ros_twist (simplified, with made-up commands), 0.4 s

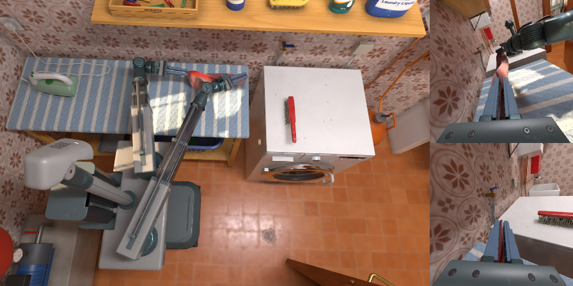R 512 665 171, 85 50 -18, 45 -86 -25, 8. L 197 670 170, 98 -1 -18, -5 -97 -26, 8. Camera 348 -144 1400, 1 33 -95, 100 3 2

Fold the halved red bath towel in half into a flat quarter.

right_twist: {linear: {x: -0.001, y: -0.080, z: -0.013}, angular: {x: -0.02, y: 0.06, z: -0.14}}
right_gripper: {position: 0.005}
left_twist: {linear: {x: 0.000, y: -0.080, z: -0.015}, angular: {x: 0.00, y: 0.07, z: -0.05}}
left_gripper: {position: 0.006}
